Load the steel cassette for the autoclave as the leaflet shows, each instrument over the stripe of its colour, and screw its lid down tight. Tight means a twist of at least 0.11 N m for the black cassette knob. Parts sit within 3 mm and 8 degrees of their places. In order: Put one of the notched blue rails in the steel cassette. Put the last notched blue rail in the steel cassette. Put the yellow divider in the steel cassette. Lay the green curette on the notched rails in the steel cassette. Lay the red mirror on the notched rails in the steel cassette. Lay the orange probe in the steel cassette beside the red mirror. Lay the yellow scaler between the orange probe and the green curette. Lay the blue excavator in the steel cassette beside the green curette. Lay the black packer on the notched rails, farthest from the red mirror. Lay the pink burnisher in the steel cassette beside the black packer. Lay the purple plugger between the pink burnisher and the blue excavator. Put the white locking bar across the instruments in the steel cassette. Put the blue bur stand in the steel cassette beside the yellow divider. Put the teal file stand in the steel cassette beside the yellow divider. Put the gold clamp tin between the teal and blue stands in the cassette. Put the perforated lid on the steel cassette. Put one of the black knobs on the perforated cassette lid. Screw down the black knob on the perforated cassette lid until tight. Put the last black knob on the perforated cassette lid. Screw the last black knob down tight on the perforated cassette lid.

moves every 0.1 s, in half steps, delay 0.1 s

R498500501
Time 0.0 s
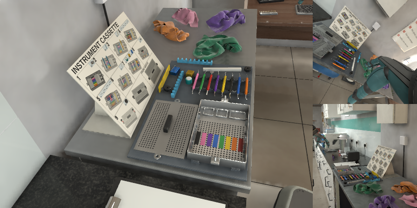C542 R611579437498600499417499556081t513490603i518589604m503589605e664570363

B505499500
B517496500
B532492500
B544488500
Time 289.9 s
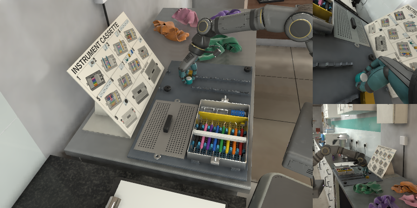C542 R517656459507600501408507461014t513520605i513556606m506536561e599589427

Rt501511497i501490497m500500497
Rm500500497
Rt501510498
Rm500500497
hold
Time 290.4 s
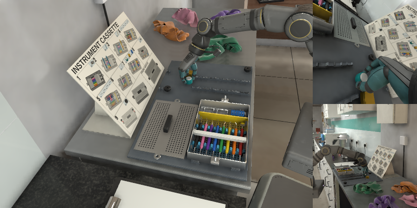C542 R517656459507600501408507461013t513520604i513556605m506536557e599589427

R500496500500498500500
R500488500t501511498m500500498
R500476500502494499500
R502466499502486496500
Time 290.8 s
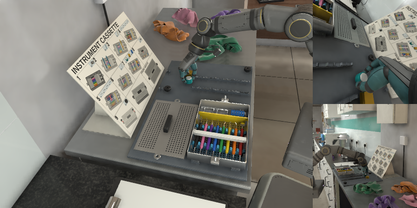C542 R517655459507600501409507460013t513520604i513556605m506536555e599589427

R502460499503476495500t501510498m500501499
R502458496505466490500
R502456493507460489500
R502460487508456488500
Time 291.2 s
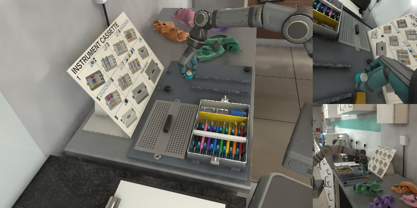C542 R517648458511599504416511447014t513520605i513556605m506537553e597591427

R503466482508456488500
R506478476509454489500
R508486472509454489500
R511494470509452492500
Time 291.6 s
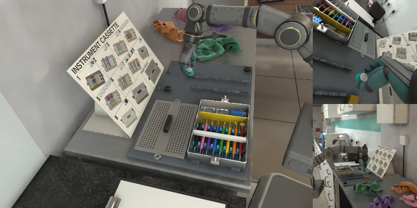C542 R517643455515598513434520428014t513520605i513556605m506537553e593596428

R511496467509454492500
R513500463509454495500
R515500459509454495500
R515500456507452496500
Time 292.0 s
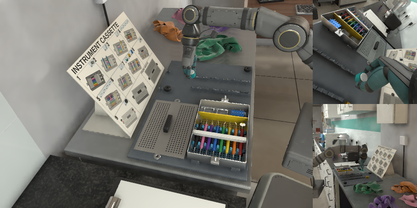C542 R519643449514596523456527414014t513520605i513556605m506537553e591596426

R514498454507452496500
R515498456506452498500
R516498455504452499500
R518500453504452499500
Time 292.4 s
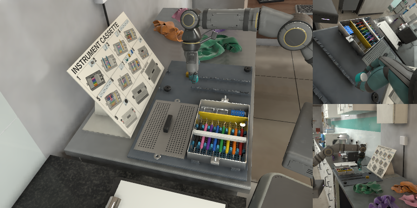C542 R521643442508595530483531406014t513520605i513556605m506537553e592593422

R515500453503452500500
R515500453502452499500
R516498455499452498500
R518498456499452498500
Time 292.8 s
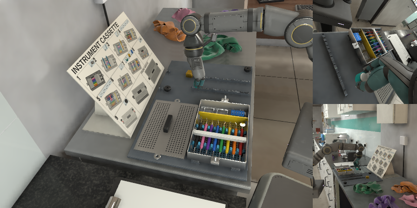C542 R524643433499595533510533406014t513520605i513556605m506537553e594589418

R516498457497452500500
R516498457496452498500
R518498459495452497500
R518500459492452496500
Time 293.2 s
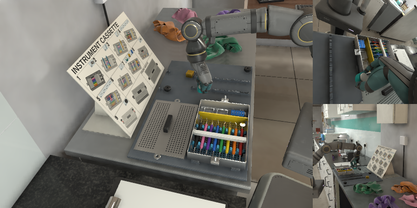C542 R526643426490595530536531412014t513520605i513556605m506537553e595587416

R517500462492452496500
R516498463493452495500
R513498466492454494500
R511498467492454491500
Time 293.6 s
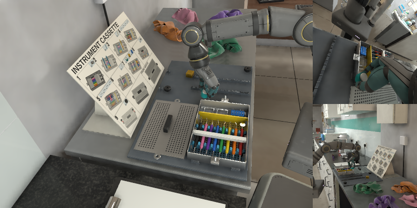C542 R529643419485596522560527425014t513520605i513556605m506537553e596586414

R509500471492454491500
R509500474492454491500
R506502476491454489500
R504506483492454488500
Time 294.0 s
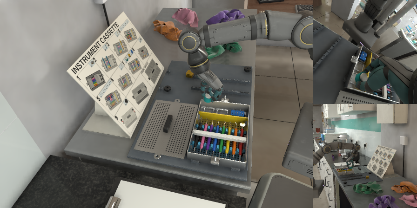C542 R531643413485598513580520443014t513520605i513556605m506537553e593587413

R502510487492454488500
R500514494495460488500
R500514497497466490500
hold
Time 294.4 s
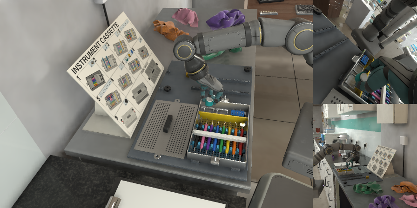C542 R531644411490599506593512465014t513520605i513556605m506537553e589591412

hold
hold
R501500502
hold
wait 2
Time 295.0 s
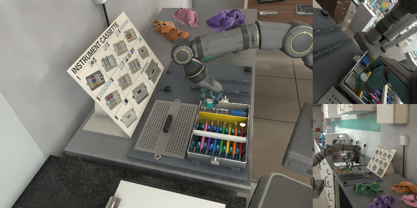C542 R531645411491599505595510471014t513520605i513556605m506537553e588593411

hold
R503498503
Rt501511497i501491498m500501499
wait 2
R501500502
R500504500
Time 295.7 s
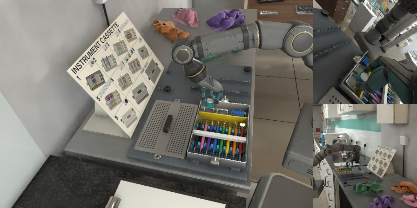C542 R531645411491599505595510471014t513521604i512557606m506538552e588593411

R500508500
R501512502
R500514503
R501514504
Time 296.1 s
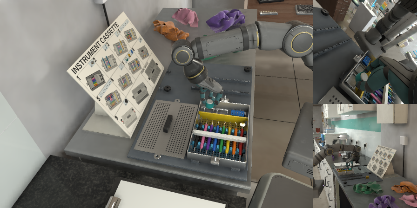C542 R531647411491599505595510471013t513521604i512557606m506538552e588593411

R501512504
R501510502
R501508502
R501508502e502496493
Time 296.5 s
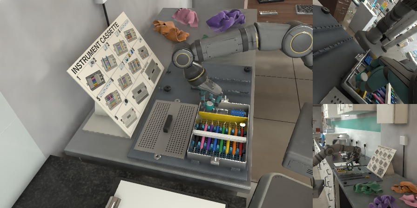C542 R531649411491599505595510471013t513521604i512557606m506538552e588593412

R501508502e500496494
R501508502e500498494
R500508503
R500506503
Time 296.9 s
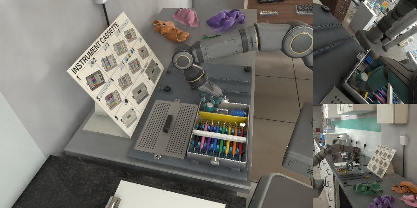C542 R531651411491599505595510471013t513521604i512557606m506538552e587593411

R501506502
R501506502
R501506502
R501508502
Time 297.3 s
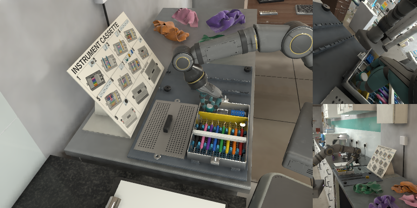C542 R531652411491599505595510471013t513521604i512557606m506538552e587593411

R500508500
hold
hold
hold
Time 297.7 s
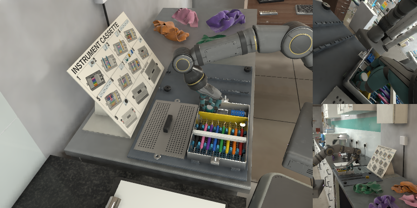C542 R531653411491599505595510471013t513521604i512557606m506538552e587593411

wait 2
R501500502
R503502503
hold
R503502503
R501504502
